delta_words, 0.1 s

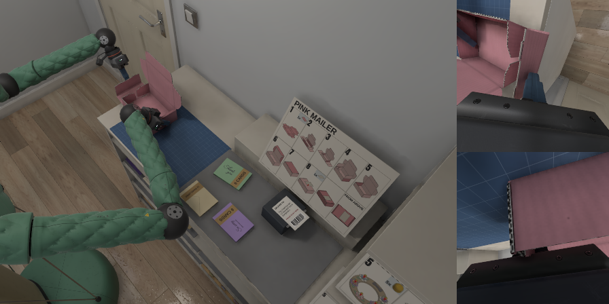R -279 1226 990, 51 74 43, -65 0 76, 9. L -476 1188 1211, 34 86 -39, -56 51 65, 0. Base. Camera 1253, 0 83 56, 100 0 0

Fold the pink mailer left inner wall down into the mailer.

R down 5 away 2 tipaway 1 tipright 2 close 9 L right 19 up 16 near 23 tipaway 4 tipleft 4 B500500500
